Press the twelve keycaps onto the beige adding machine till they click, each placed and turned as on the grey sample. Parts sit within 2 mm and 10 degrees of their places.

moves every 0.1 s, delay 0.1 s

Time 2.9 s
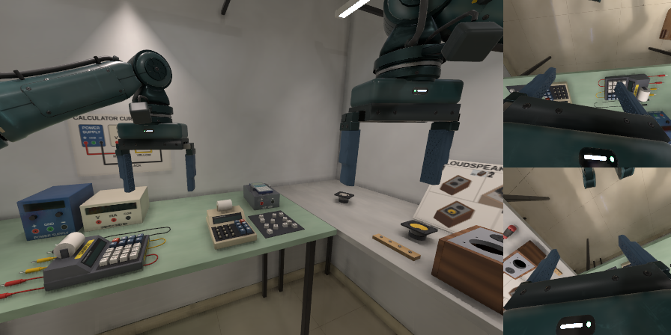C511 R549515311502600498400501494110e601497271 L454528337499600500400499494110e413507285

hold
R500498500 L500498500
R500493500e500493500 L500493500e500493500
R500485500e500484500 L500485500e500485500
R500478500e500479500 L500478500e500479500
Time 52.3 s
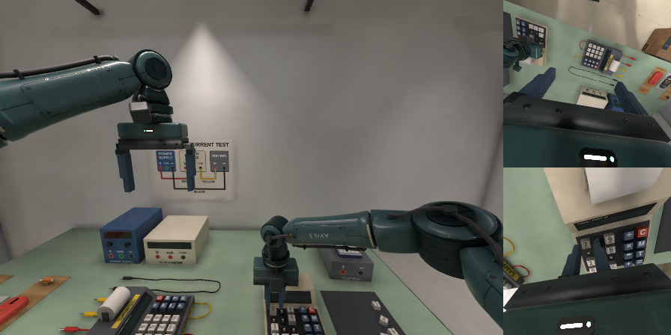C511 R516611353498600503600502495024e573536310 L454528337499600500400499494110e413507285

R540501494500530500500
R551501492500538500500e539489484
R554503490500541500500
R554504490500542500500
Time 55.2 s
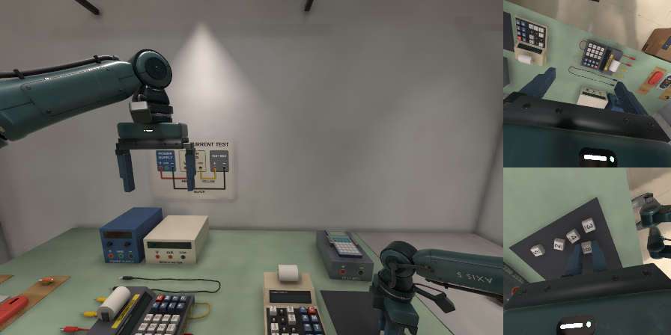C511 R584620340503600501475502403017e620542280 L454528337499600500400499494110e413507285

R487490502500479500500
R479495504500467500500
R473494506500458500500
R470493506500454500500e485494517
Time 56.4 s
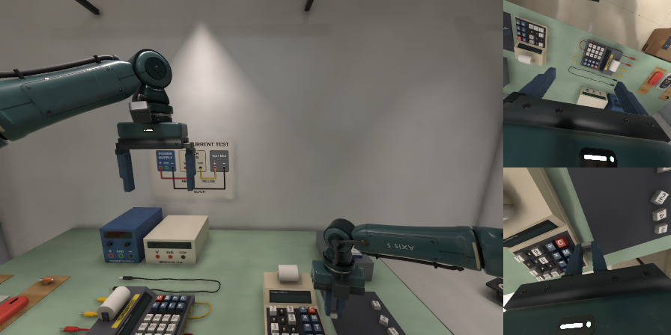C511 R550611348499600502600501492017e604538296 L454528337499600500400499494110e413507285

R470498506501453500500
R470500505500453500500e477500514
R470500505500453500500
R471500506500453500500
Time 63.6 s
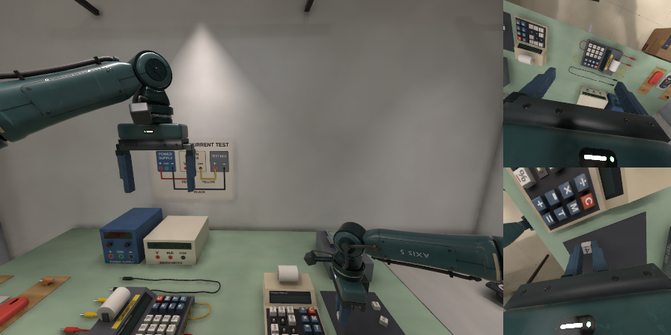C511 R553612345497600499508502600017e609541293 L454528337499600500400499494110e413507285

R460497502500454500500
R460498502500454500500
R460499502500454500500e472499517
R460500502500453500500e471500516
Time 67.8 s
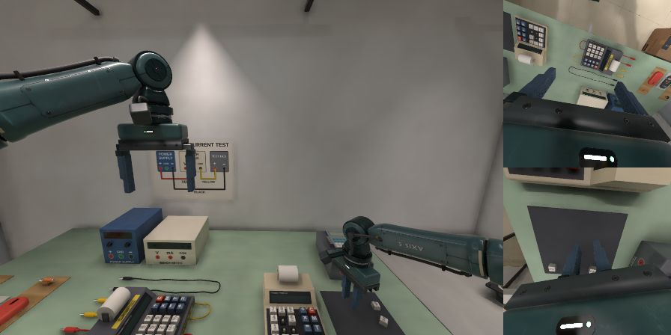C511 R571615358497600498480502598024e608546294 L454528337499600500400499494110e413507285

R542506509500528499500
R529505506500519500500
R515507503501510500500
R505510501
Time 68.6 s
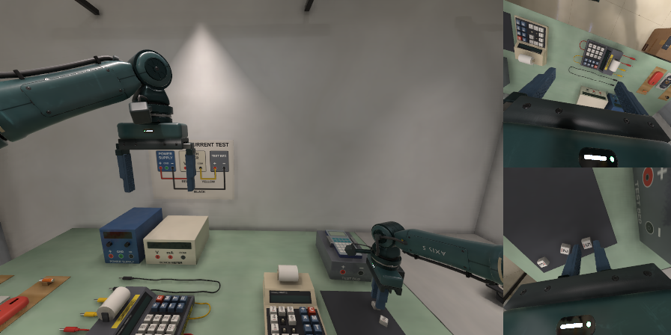C511 R591620362497600499525501597024e611548291 L454528337499600500400499494110e413507285

R499506501500498500500
R499511502500496500500
R499510501
R500504500500499500485
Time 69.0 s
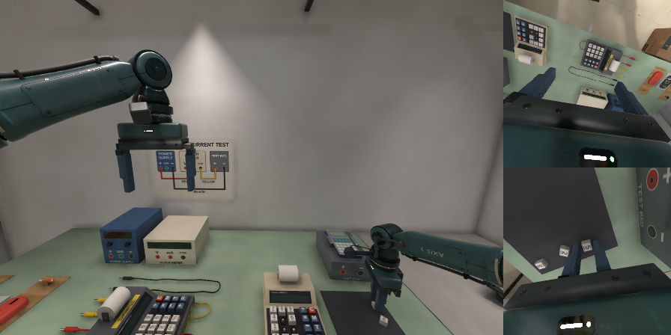C511 R590622363497600499522501598024e610549292 L454528337499600500400499494110e413507285

hold
hold
hold
R500499500
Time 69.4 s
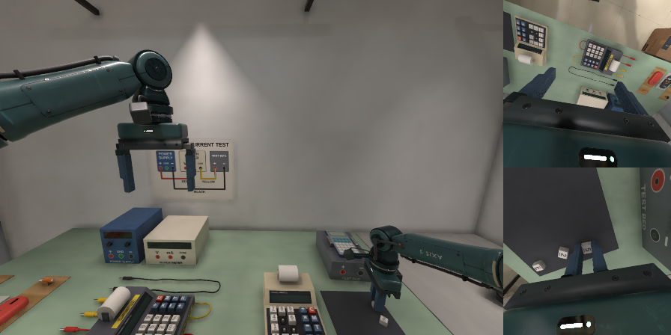C511 R590624363497600499521501598017e610549292 L454528337499600500400499494110e413507285

R500489500
R498479500
R487480497500499500500
R473488494499498500500
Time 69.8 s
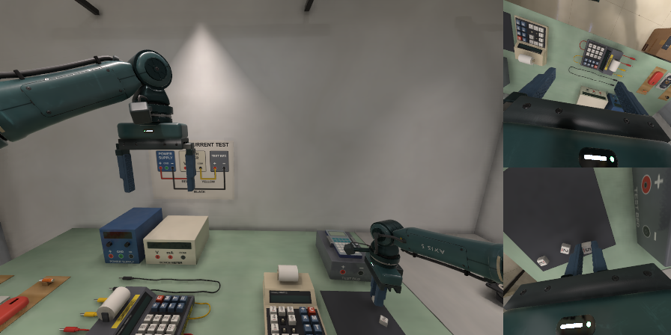C511 R590618363497600500521501598017e611548292 L454528337499600500400499494110e413507285

R458492491499497500500
R447491489500496500500e490490508
R443491487500495500500
R443493486500495500500
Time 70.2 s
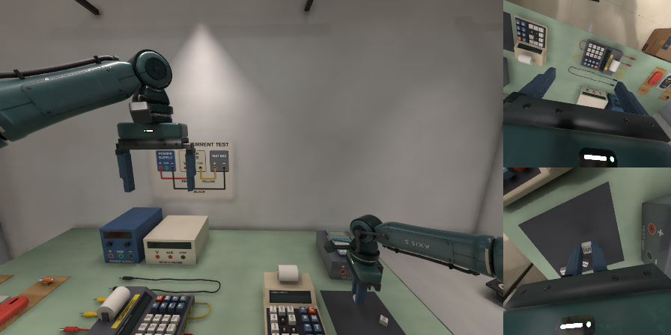C511 R571614358497600499516501599017e608544293 L454528337499600500400499494110e413507285

R442495487500496500500
R442495487500496500500
R441496487499495500500
R442498487499495501500e470495517
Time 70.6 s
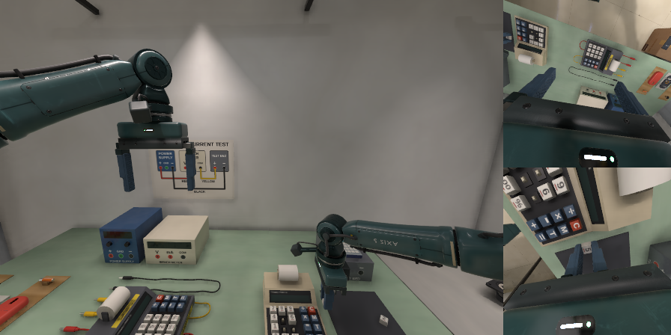C511 R546611352498600499509501600017e600542299 L454528337499600500400499494110e413507285

R445501488500496501500
R450501489500497500500
R461501491500497500500
R474502494
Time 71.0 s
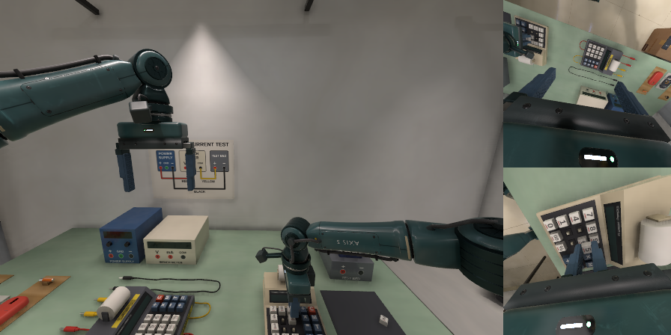C511 R524611347498600498504502600017e587540306 L454528337499600500400499494110e413507285

R487506497500499501500
R496509499
R500507500
hold
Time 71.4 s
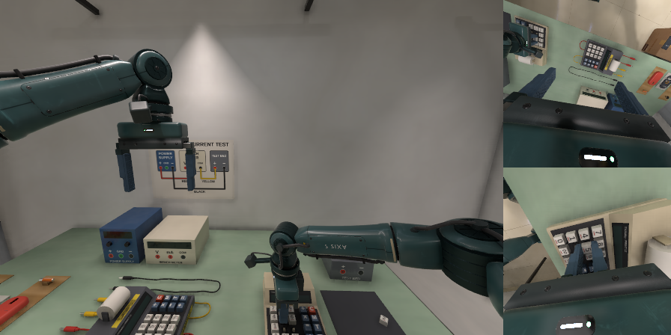C511 R519614346497600498502502600017e582542308 L454528337499600500400499494110e413507285

hold
R501500500500500500514
R500500500500500500504
R500500500
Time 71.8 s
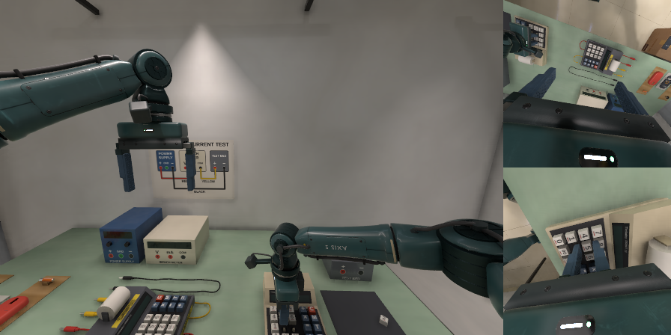C511 R519614346497600498502502600026e582542308 L454528337499600500400499494110e413507285

hold
R500498500
R500496500
R500494500
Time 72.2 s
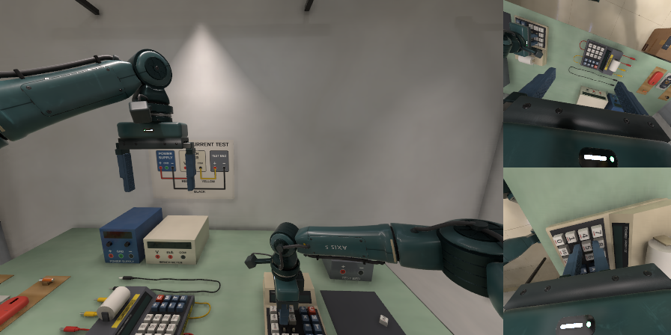C511 R519614346497600498502502600021e582542308 L454528337499600500400499494110e413507285

R500496500
hold
hold
R500500500500500500486
hold
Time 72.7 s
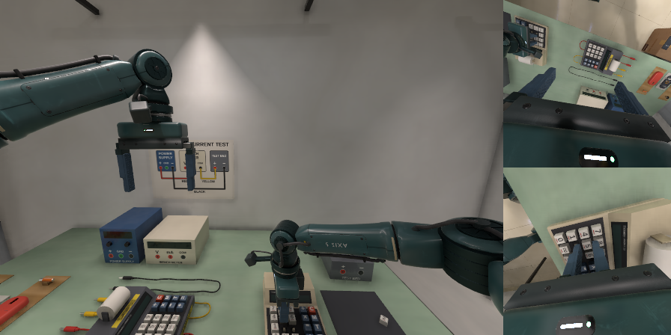C511 R519612346497600498502502600021e583541308 L454528337499600500400499494110e413507285

hold
hold
hold
R500503500
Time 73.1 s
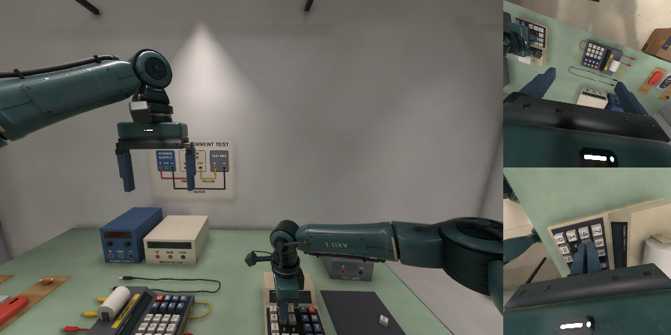C511 R519612346497600498502502600004e583541308 L454528337499600500400499494110e413507285

R501506500
R501507500
R501507500
hold
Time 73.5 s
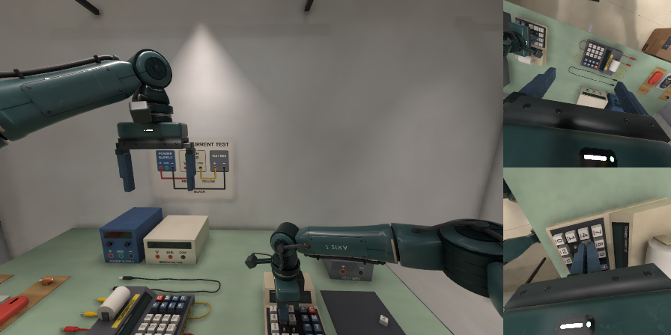C511 R519614346497600498502502600004e583542308 L454528337499600500400499494110e413507285

hold
hold
R501497499
R503490499500501500520
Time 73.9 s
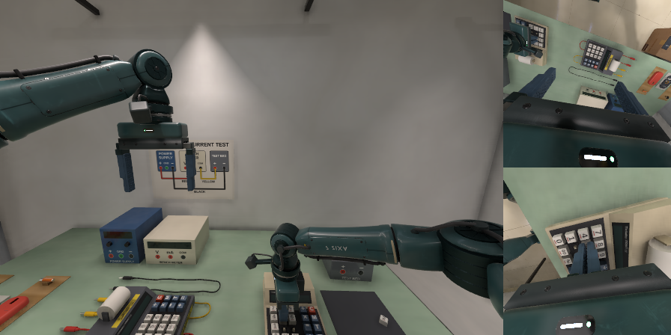C511 R519614346497600498502502600004e583542308 L454528337499600500400499494110e413507285

R513489498500508500500
R526495496500518500500
R541500494500528500500
R552502492500535500500e539494479
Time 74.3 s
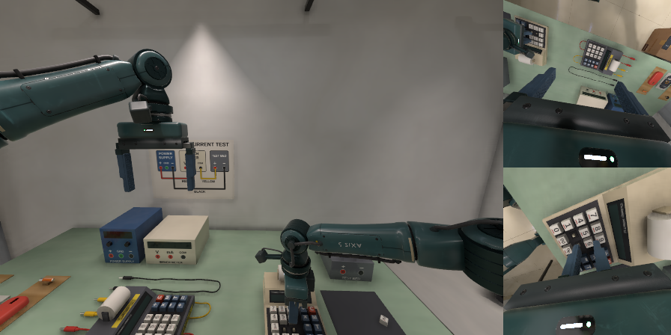C511 R527611345497600499520502598024e588540306 L454528337499600500400499494110e413507285

R556502491500537500500
R557503490500538500500
R557504491500538500500
R557505491499538500500
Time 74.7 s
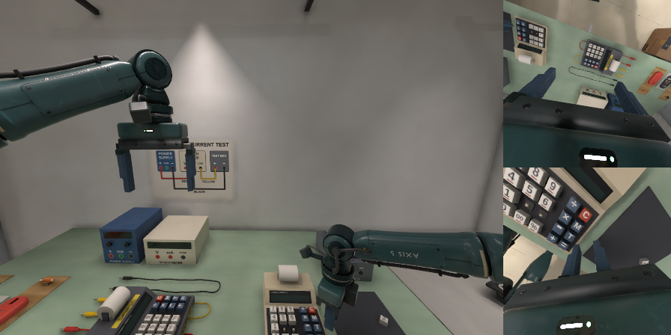C511 R551613342497600501569502573024e605539295 L454528337499600500400499494110e413507285

R557506491499538499500
R557506491500538499500
R553507492500536500500e523504470
R548507493500533500500
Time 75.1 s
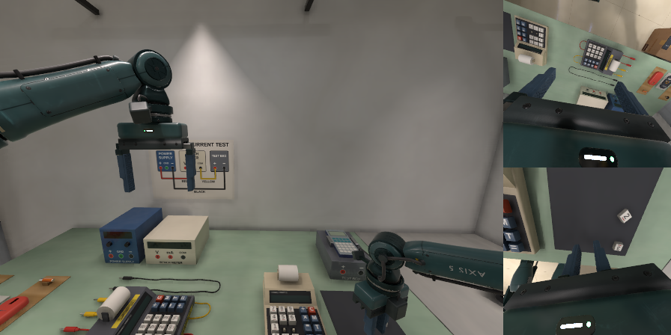C511 R576615339498600502597502525024e619542281 L454528337499600500400499494110e413507285

R537505495500525499500
R526506496500517499500
R514508498500509500500
R505510499
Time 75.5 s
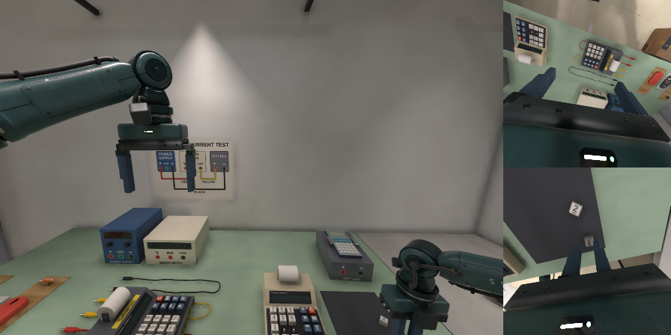C511 R591618337499600503600502492024e625544272 L454528337499600500400499494110e413507285

R500507500
hold
hold
hold
R500506500
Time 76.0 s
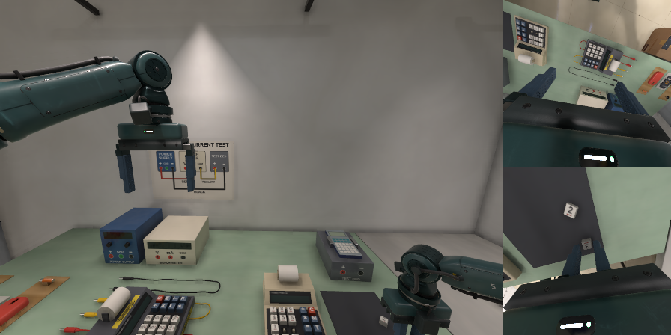C511 R591620337498600503600502491024e626545272 L454528337499600500400499494110e413507285

R500511500
R500510500
R500505500500500500485
hold
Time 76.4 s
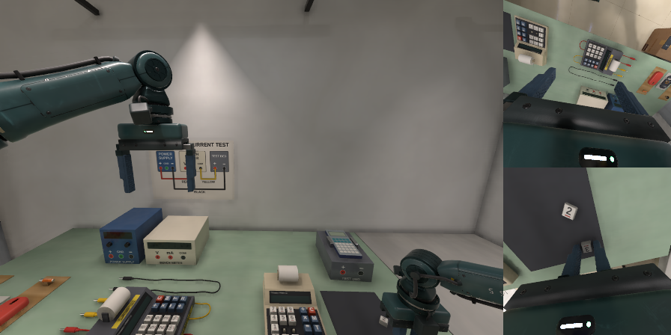C511 R591624337499600503600502491024e625546273 L454528337499600500400499494110e413507285

hold
hold
R500498500
R500488500
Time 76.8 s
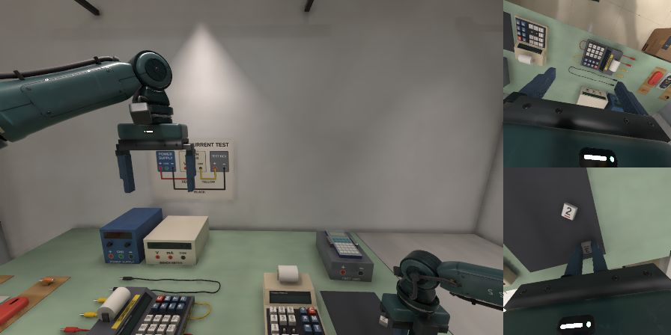C511 R591624337499600503600502491017e625546273 L454528337499600500400499494110e413507285

R499479500500499500500
R493482500500490500500
R486491501499479500500
R478494503499468499500e492493513
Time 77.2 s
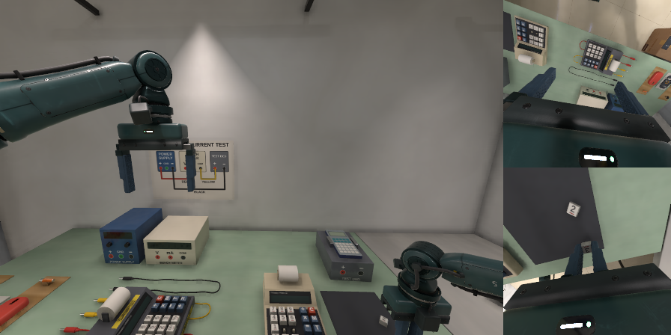C511 R590618337498600503600502496017e626545272 L454528337499600500400499494110e413507285

R472494503500460500500e490492515
R468493503500457500500
R468494502500456500500
R468495502500456501500
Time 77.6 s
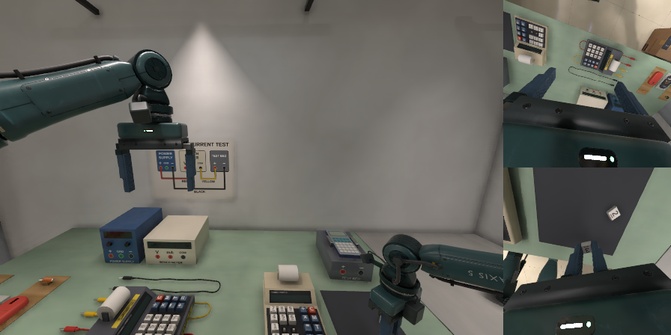C511 R578615337498600501587501549017e622542278 L454528337499600500400499494110e413507285

R469495502500456501500
R469495502500456500500e486495517
R470496502500455500500e484494518
R470497503500456500500
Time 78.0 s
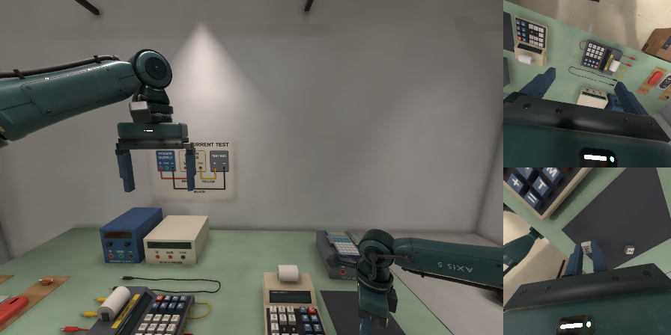C511 R564613338497600499539502592017e616541285 L454528337499600500400499494110e413507285

R469498503500456501500
R469498502500456501500
R469498502500456500500
R469499503500455500500e479498517
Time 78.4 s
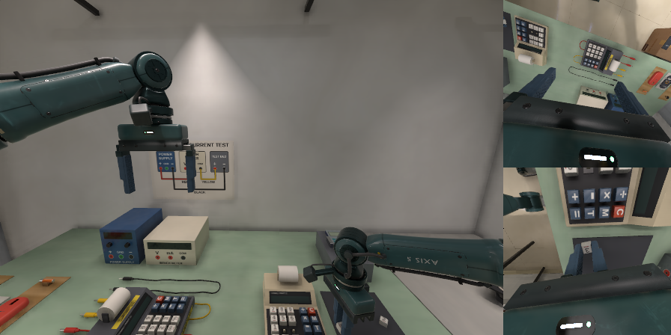C511 R551612338498600498475502597017e609541292 L454529337499600500400499494110e413507285

R469499503500455500500e478498516
R468500503500456500500e478500515
R469500503500456500500e478502515
R471500502500458501500e479502513
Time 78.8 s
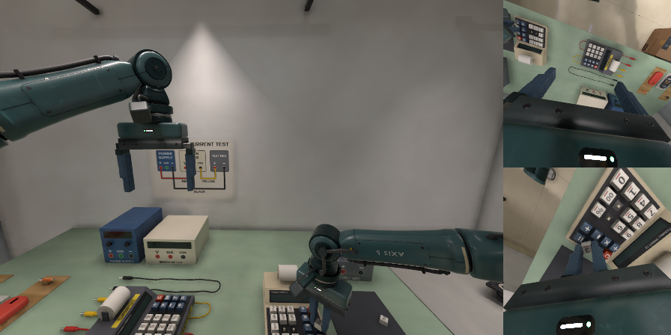C511 R538611338500600497421502562017e600539299 L454528337499600500400499494110e413507285

R474501502500462501500e481502511
R479502501500471500500
R485502501501480500500
R493506500501489500500
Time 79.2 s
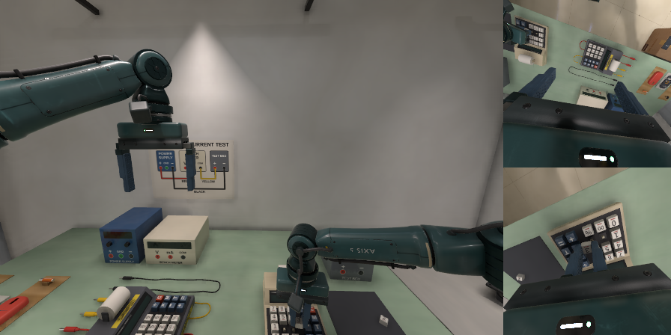C511 R528611339501600497401502512017e591541304 L454528337499600500400499494110e413507285

R498509500500496500500
R501507500
hold
R500500500
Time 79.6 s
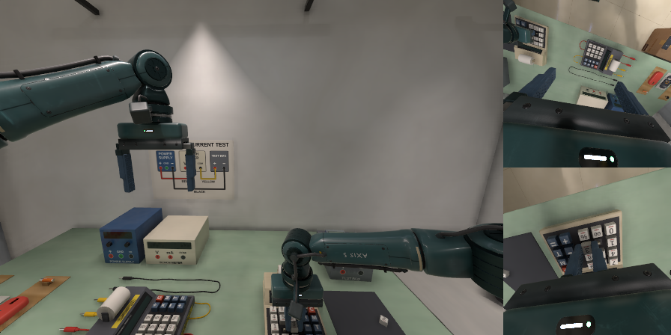C511 R526614339502600497400502502017e590542305 L454528337499600500400499494110e413507285

R500500500
hold
R500501501
R500502501
R500504501
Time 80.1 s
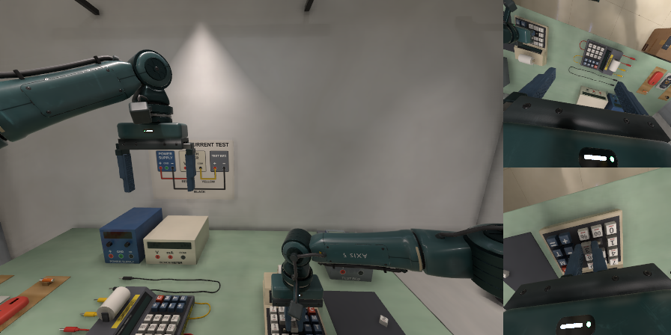C511 R526615339502600497400502502017e590542305 L454528337499600500400499494110e413507285

R500505500
R500507500
R500507500
R500505500
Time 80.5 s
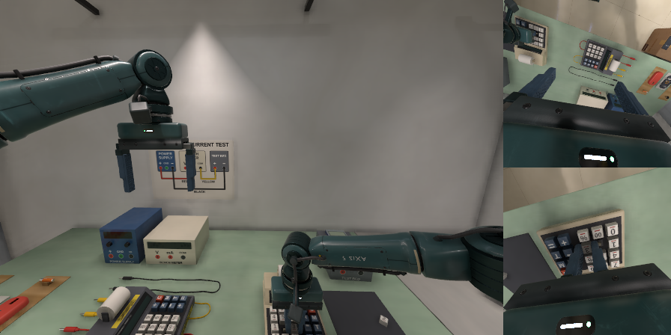C511 R526617339502600497400502502017e589543305 L454528337499600500400499494110e413507285

hold
hold
R500503500500500500514
R500502500500500500504
hold
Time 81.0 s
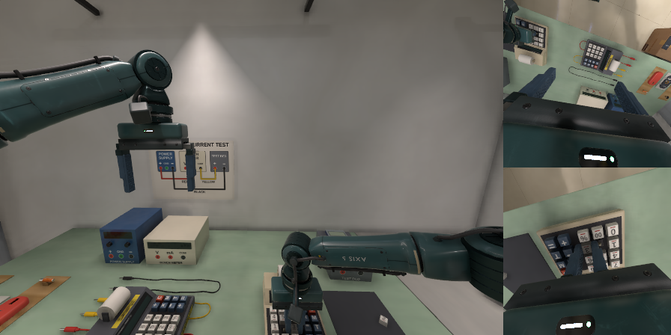C511 R526617339502600497400502502021e589544306 L454528337499600500400499494110e413507285

R499497501
R499487501
R501478501500500501503
R514483502500504500500
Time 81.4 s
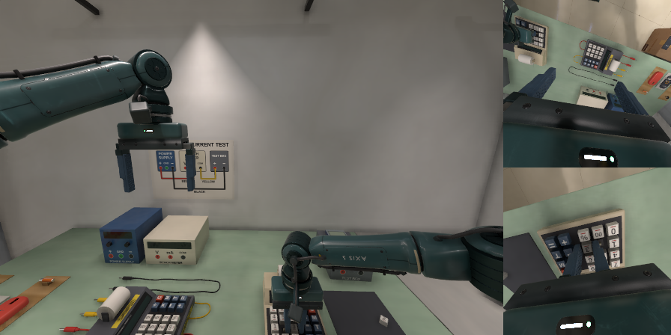C511 R526615339502600497400502502021e589543305 L454528337499600500400499494110e413507285

R530494505500509500500
R547502507500515500500
R557504509500518500500e533500479
R562505510500520500500
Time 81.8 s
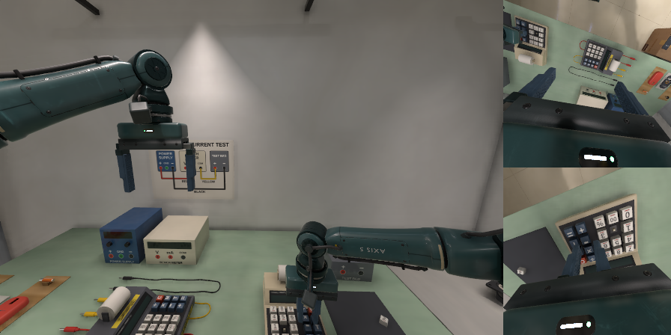C511 R537611341501600497401501514024e598542301 L454528337499600500400499494110e413507285

R562505511500520500500
R562507511500520500500
R561508511500519499500
R559509510500518499500
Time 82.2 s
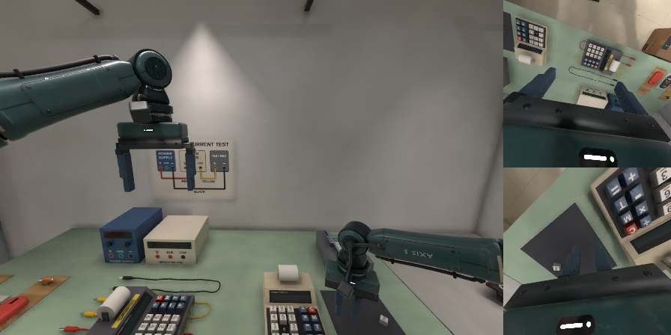C511 R563613346500600497409501542024e611543291 L454528337499600500400499494110e413507285

R553509508500517500500e513503486
R542507506500514500500
R528505505500509500500
R514508503500505499500
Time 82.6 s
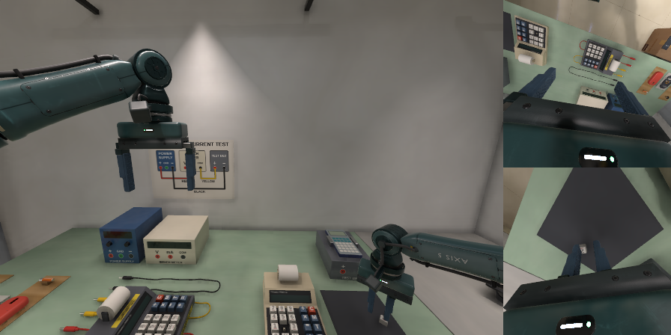C511 R585617350499600497423501563024e617545285 L454528337499600500400499494110e413507285

R505510501
R500507500500500500500
hold
hold
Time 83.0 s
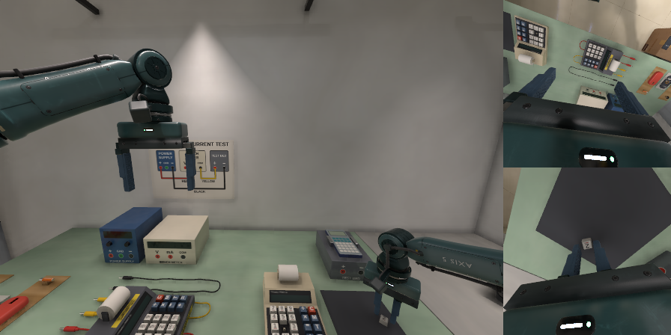C511 R589620350499600497425502567024e617546284 L454528337499600500400499494110e413507285

hold
R500506500
R500510500
R500509500
R500504500500500500485
